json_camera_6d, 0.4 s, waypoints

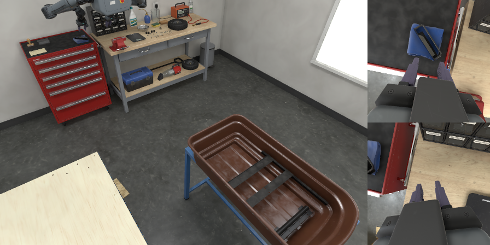R -837 -1080 2597, -42 47 78, 53 -57 63, 31. L -1054 -967 2441, -30 39 87, 78 -42 46, 48. Base. Camera 2049, 0 -74 -68
{"right": {"position": [-0.837, -1.080, 2.597], "rotation": [-0.741, -0.671, 0.011, 0.526, -0.571, 0.631], "gripper": 0.031}, "left": {"position": [-1.054, -0.967, 2.441], "rotation": [-0.547, -0.818, 0.179, 0.781, -0.421, 0.462], "gripper": 0.048}, "base": [0.000, 0.000, 0.000]}

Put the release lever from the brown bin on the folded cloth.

{"right": {"position": [-0.837, -1.080, 2.597], "rotation": [-0.741, -0.671, 0.011, 0.526, -0.571, 0.630], "gripper": 0.031}, "left": {"position": [-1.054, -0.967, 2.440], "rotation": [-0.543, -0.820, 0.180, 0.783, -0.418, 0.460], "gripper": 0.050}, "base": [0.000, 0.000, 0.000]}
